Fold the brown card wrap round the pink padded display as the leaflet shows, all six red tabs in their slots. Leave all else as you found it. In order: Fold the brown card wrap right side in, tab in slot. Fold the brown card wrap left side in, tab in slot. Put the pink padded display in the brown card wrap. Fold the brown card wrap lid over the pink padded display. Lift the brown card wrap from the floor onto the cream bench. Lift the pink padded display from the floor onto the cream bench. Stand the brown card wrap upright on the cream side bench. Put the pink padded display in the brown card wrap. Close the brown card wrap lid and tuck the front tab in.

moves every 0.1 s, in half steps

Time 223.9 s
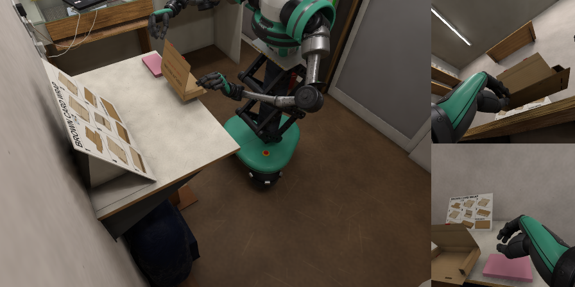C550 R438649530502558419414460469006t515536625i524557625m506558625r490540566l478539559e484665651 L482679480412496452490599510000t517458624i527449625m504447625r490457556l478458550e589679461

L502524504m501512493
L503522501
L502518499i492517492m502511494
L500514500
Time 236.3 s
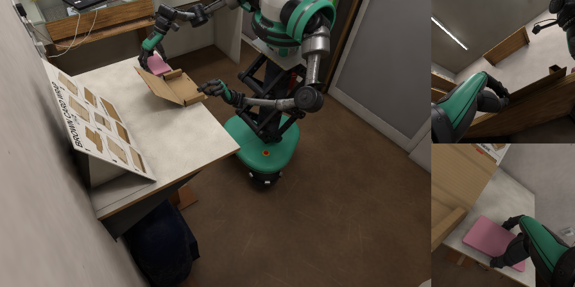C550 R430680525504599490415499447079t515500625i524592626m507596625r490540566l479539560e474669615 L483686481411494455492600503000t516457624i524448626m507446625r490457556l478458550e589680462

Ri500496499m499488500
Rt500502500i500499500m500497500
Rt501521501i500496501m500493500r500500497l500500498
Rt501533500i499489501m500489500
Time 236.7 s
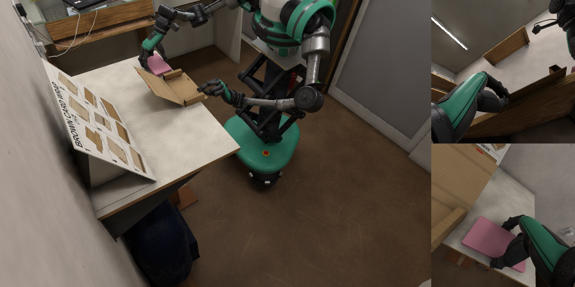C550 R430680525504599490415499447077t515499625i524590625m507592625r490540566l479539559e474669615 L483686481411494455492600503000t516457624i524448626m507446625r490457556l478458550e589680462

Rt501533498i499485500m499485499r500500497l501500497 Lt503472486m498514492
Ri499482499m499485498r500500497
Rm499485499r500500497l501501497
R500502500t502530497i499482499r500500497
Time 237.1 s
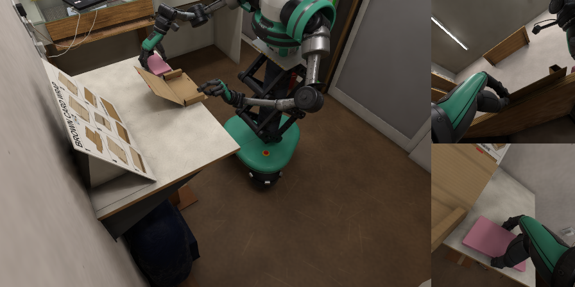C550 R430680525505599491415499447072t514502625i524589626m506590625r490540561l479540555e474669615 L483686481411494455492600503000t516458624i524448626m509447624r490457556l478458550e589680462

R501492502r500500497l500500498
R505468504l500500498
R511444503r500501497l500500498
R526444486
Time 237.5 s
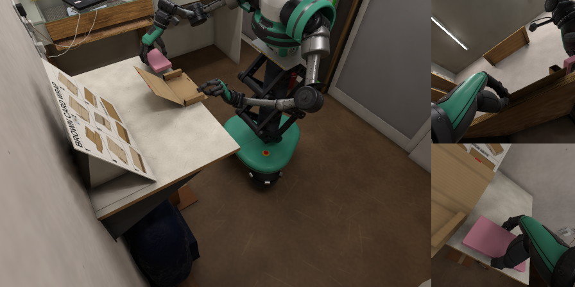C550 R431673525505599491415500448072t515502625i524589626m506589625r491541558l479540553e473667614 L483686481411494455492600503000t516458624i524448626m509447624r490457556l478458550e589680462

R539462467500502500500t502532498l500501498
R548480454r499501499
R549492448502502499500
R550496445500502500500
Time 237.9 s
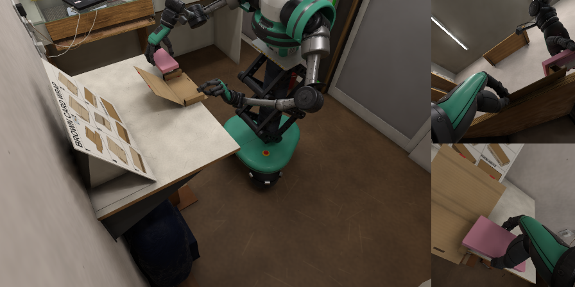C550 R441669515505599491414500449072t515502625i524589626m506589625r490542557l478541551e473665605 L483686481411494455492600503000t516458624i524448626m509447624r490457556l478458550e589680462

R549498444500502500500r500501499l500501499
R546498443500502500500
R543498440
R542500439e509488450 Lt504472486i495516492m496515491
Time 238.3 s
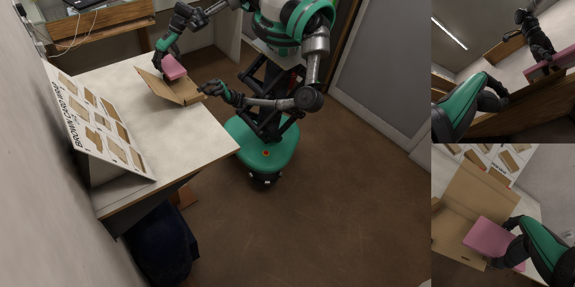C550 R449669505505599491414500450072t515502625i524589626m506589625r490543556l478542551e475665595 L483686481411494455492600503000t516458624i524448626m509447624r490457556l478458550e589680462

R541500437e510484451
R541500437e506472456 Li494514493m497514492
R539500438e502460462 Li492511495m498512493
R535502447e502462467 Li494513494m500511494
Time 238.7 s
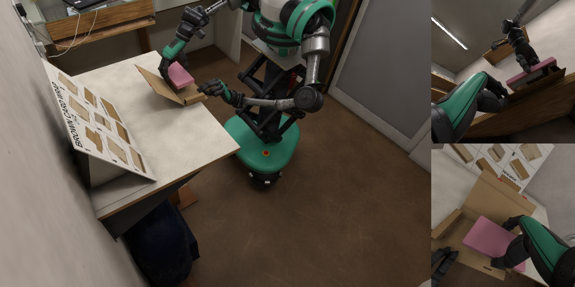C550 R458669490505600491414500450072t515502625i524589626m506589625r490543556l478542551e476659585 L483686481411494455492600503000t514458624i522448625m503447624r490457556l478458550e589680462

R530502454e508476468 Lt507471486i497516493m503510495
R522508465e510492476 Lm501511494
R515512478 Lt506472486m500513493
R506508490 Li498518491
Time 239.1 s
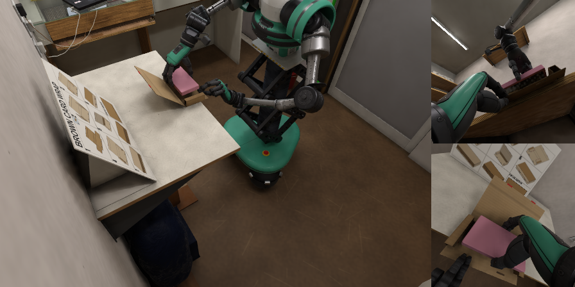C550 R462671483505599491414500450072t515502625i524589626m506589625r490543556l478542551e478656580 L483686481411494455492600503000t514458624i520448626m508447624r490457556l478458550e589680462

hold
R500500500 Li498517492m496514492
Lt504471486i495514494
Rt503532498i498483499
